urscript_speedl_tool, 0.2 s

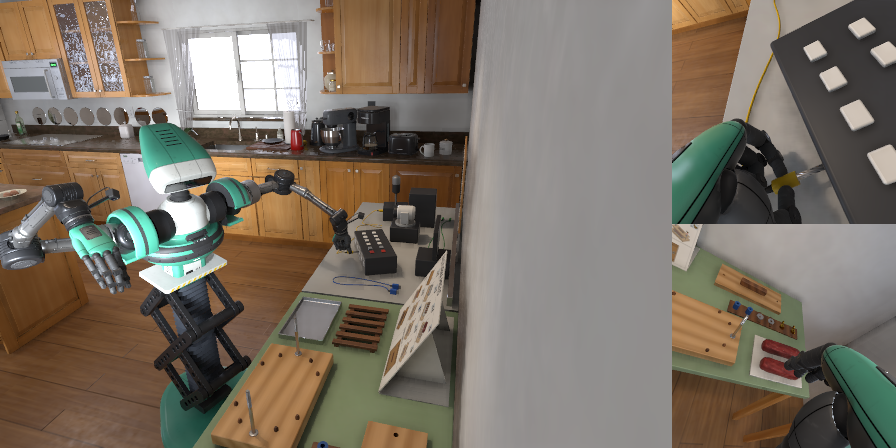R -550 479 871, 0 100 0, 80 0 -60, 96, tips 15 -12 123, 21 106 124, 4 106 125, -13 107 122, -28 104 102. L 33 862 1716, 26 94 -21, 18 -26 -95, 2, tips 18 -34 106, 19 -57 108, 7 -45 63, -10 -43 56, -22 -42 51. Base. Camera 899, -1 38 92, 100 3 0

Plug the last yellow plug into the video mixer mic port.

speedl(in_tool([0.000, 0.000, 0.000, 0.00, 0.00, 0.00]), a=5) # right
rq_move(0) # right
set_thumb([0.000, 0.000, 0.000]) # right
set_index([0.000, 0.000, 0.000]) # right
set_middle([0.000, 0.000, 0.000]) # right
set_ring([0.000, 0.000, 0.000]) # right
set_little([0.000, 0.000, 0.000]) # right
speedl(in_tool([0.019, 0.002, 0.005, 0.00, 0.00, 0.00]), a=5) # left
rq_move(254) # left
set_thumb([0.000, 0.000, 0.000]) # left
set_index([0.000, 0.000, 0.000]) # left
set_middle([0.000, 0.000, 0.000]) # left
set_ring([0.000, 0.000, 0.000]) # left
set_little([0.000, 0.000, 0.000]) # left
set_base([0.000, 0.000, 0.00])
